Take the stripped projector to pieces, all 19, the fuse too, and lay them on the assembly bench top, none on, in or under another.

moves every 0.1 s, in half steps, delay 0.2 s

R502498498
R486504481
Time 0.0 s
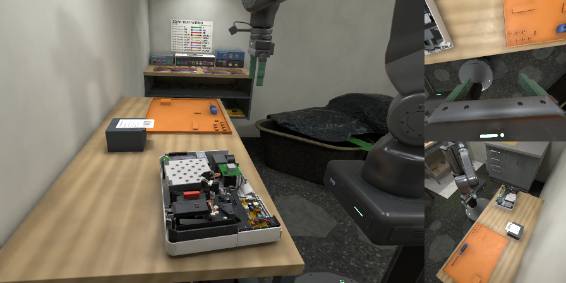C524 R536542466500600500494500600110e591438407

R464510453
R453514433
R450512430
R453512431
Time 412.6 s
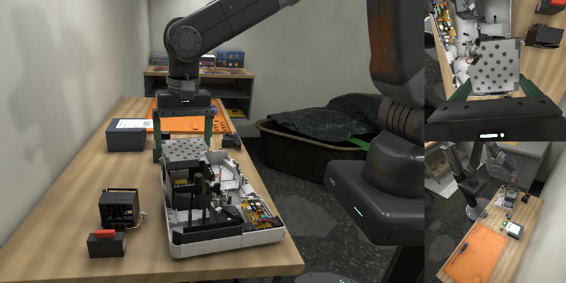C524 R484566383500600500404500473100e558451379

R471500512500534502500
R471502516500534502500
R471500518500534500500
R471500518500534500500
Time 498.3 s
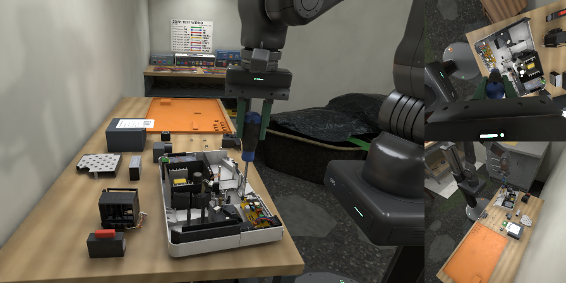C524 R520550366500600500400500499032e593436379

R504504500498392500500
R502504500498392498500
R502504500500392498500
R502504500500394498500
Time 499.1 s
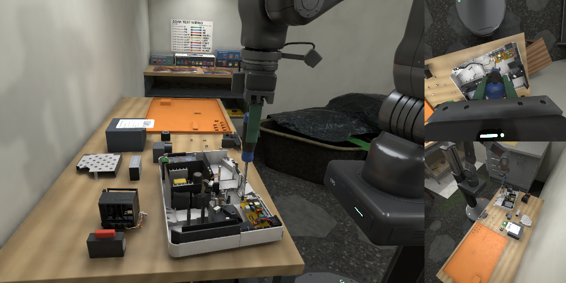C524 R520550366499600500504500400032e593436379

hold
R502498498
R502492498
R504488498
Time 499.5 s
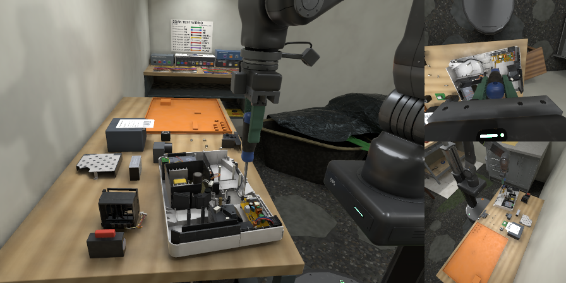C524 R520550366499600500513500401032e593436379

R504488500498508500500
R500492500500546500500
R500496500500586500500
R500500500500602500500
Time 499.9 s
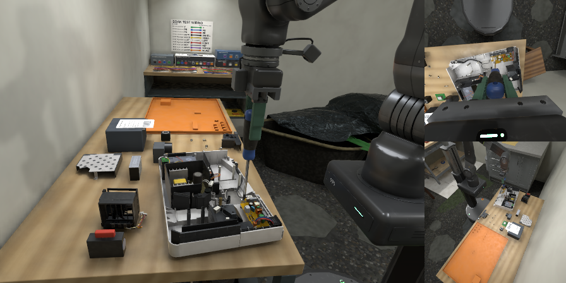C524 R520548366500600499511499401032e594436379

R502500502500606500500
R500498502500608500500
R500498500500608500500
R500498500500606500500
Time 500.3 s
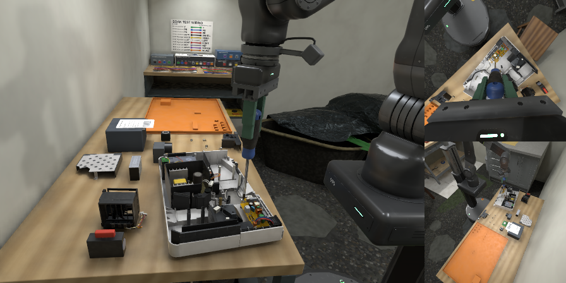C524 R520548366500600499443500418032e594436379

R502498502500606498500
R502498502500608498500
R502500502500608500500
R502500502502608500500
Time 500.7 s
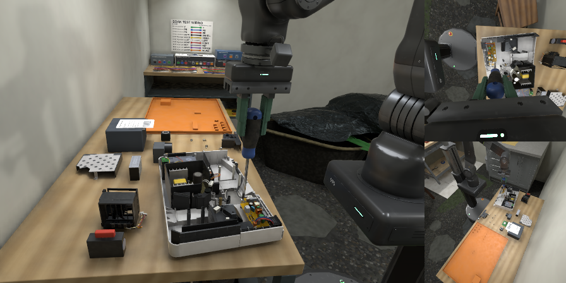C524 R520548366500600500403500475032e594436379

R502498502500608500500
R502498500500608500500
R502498500500608500500
R502500500500608500500
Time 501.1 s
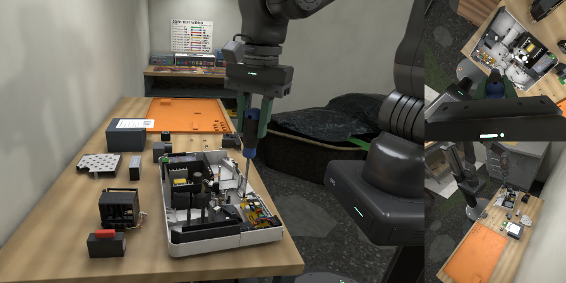C524 R520548366500600500422500563032e594436379

R502500500500608500500
R502500500500606500500
R502498500500606500500
R502498500498608500500
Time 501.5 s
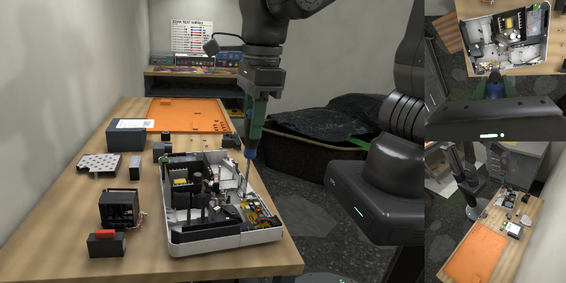C524 R520548366500600500483500599032e594436379

R500498502498608500500
R500498502500608500500
R500498500500608500500
R500500500500608500500
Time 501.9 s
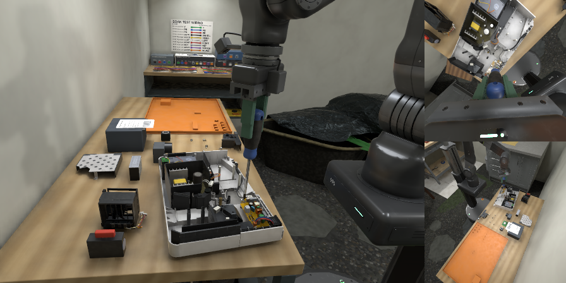C524 R520548366500600500560500580032e594436379

R502500502500600500500
R502500502500562500500
R502498502500522500500
hold
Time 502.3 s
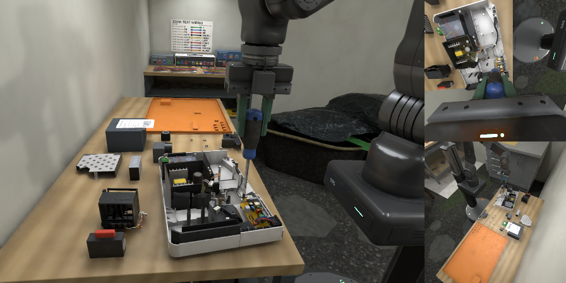C524 R520548366500600500599500511032e594436379

R500498500
hold
R500502502
R500504506
R500506504
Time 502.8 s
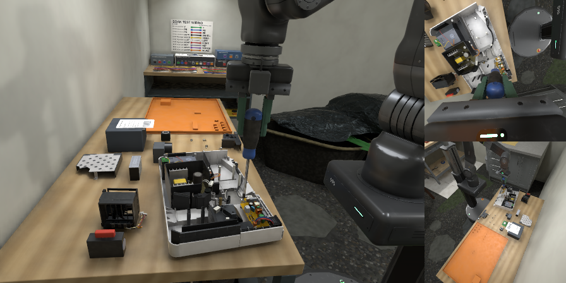C524 R520548366500600500600500493032e594436379

R500508502
R500508500
R500506500500492500500
R500504498500456500500
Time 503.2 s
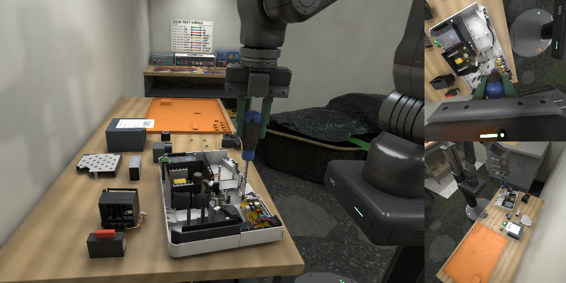C524 R519550367500600500600500493032e593436379

R502504498500414500500
R502506500500394500500
R502506502498392500500
R500504502500392500500
